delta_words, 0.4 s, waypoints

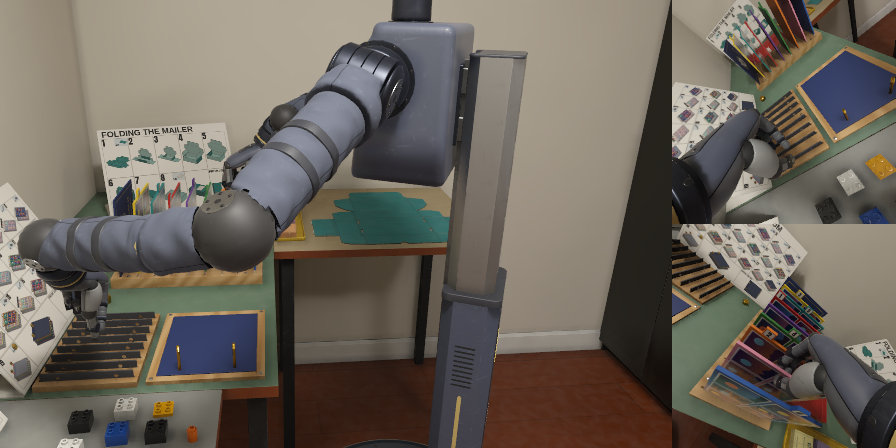R -233 433 1354, -6 100 0, -99 -6 -13, 2, tips 15 38 125, 24 55 126, 6 55 126, -10 40 66, -21 39 59. L -389 502 825, 0 100 0, 11 0 -99, 3, tips 15 -34 124, 16 -60 126, 6 -44 75, -10 -41 66, -22 -39 60. Base. Camera 631, 1 35 94, 100 -2 0

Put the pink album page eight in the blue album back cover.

R up 5 close 2t502517494i499494497m500493496r500500495l501501496 L right 0 tipaway 0 open 1t500500500i499499499m500500500r500500500l500500500 B500500500
